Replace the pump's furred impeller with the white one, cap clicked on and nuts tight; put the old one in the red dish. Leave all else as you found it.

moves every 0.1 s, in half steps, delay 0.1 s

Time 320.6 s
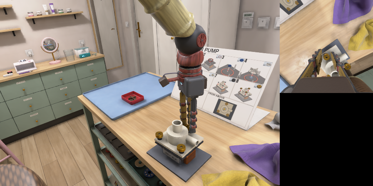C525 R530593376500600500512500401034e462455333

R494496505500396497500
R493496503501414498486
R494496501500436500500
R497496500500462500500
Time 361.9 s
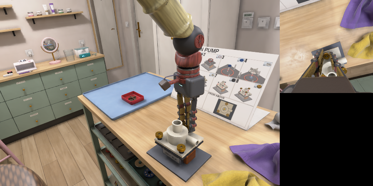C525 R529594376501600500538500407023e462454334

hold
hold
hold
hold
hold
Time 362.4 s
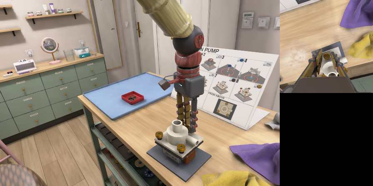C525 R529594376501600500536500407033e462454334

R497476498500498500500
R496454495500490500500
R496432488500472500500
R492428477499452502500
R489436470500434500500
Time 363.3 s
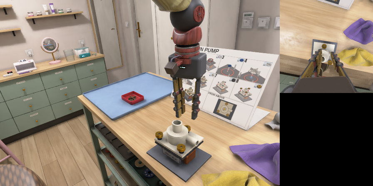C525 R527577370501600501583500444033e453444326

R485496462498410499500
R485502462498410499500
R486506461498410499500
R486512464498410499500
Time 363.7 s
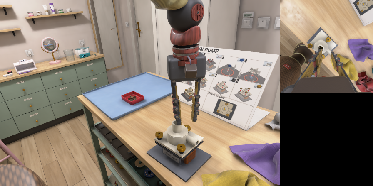C525 R524576363500600501600500495033e450442322

R486516464498412499500
R486520464498416499500
R487524466500422500500
R488528475500442500500
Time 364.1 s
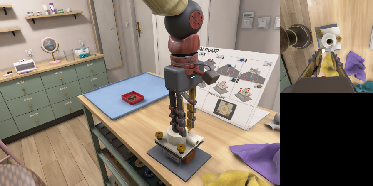C525 R521580355501600500580499560033e449441319

R493526485498464499500
R496516492
R498504499500496500500
R498498499
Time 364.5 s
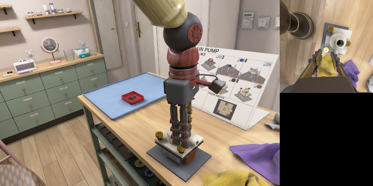C525 R520585352500600500559500581033e451443319

R498496499500500500500
hold
hold
R498498499
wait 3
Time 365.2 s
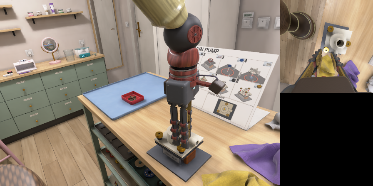C525 R520585352500600500558500581033e451443319

R497508498
R497522498500502500500
R496532499
R497532500
R497524500
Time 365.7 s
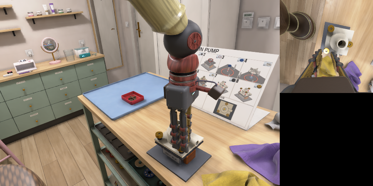C525 R520588352500600500559500581033e453445320

R496516499
R497506500
hold
R498498499
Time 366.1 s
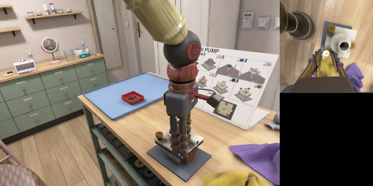C525 R519594352500600500559500581033e455446321

hold
hold
hold
R498496499500500500477
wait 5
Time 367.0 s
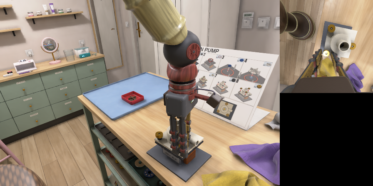C525 R519594352500600500559500581030e455446321

hold
hold
hold
hold
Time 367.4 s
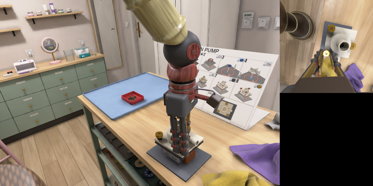C525 R519594352500600500559500581023e455446321

R497498498500508500500
R495496497500548500500
R493496495502594501500
R493496495502622501500
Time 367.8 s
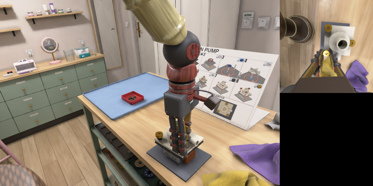C525 R519594352500600500575500566022e455446321

R492496497502626501500
R492496497502620501500
R493496500502610501500
R494496498502584501500
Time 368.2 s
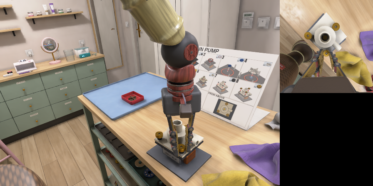C525 R518594351500600500599500488022e454446321

R496496499500556500500
R497496498500530500500
R498496499
hold
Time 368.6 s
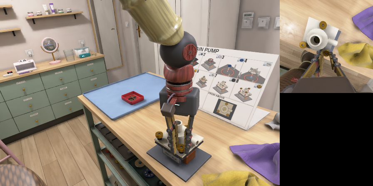C525 R517594352500600500589500455022e454446321

hold
hold
hold
R498496499500498500515
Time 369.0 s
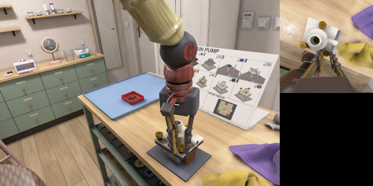C525 R517594352500600500589500454022e454446321

R498496499500494500510
R500496497500486500500
R500496497500470500500
R501498498500434500500
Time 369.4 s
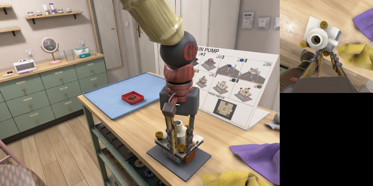C525 R517594351500600500592500460032e454446321

R504498498500398500500
R506498499498378499500
R506498499498374499500
R502498501498386499500
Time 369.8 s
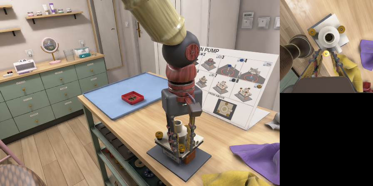C525 R519594352500600500596500529032e455446321

R502496501500404500478
R500496503500428500500
R500496500500458500500
R497498498500514500500
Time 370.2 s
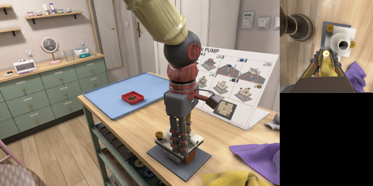C525 R519594352500600500561500579024e455447321

R496498495501568498500
R493498495501598498500
R493498495502602501500
R495498497502586501500
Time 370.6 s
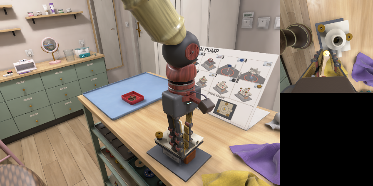C525 R519594352500600500589500545023e455446321

R495498497502570501500
R497498498500556500500
R496496499500546500500
R497496500500528500500
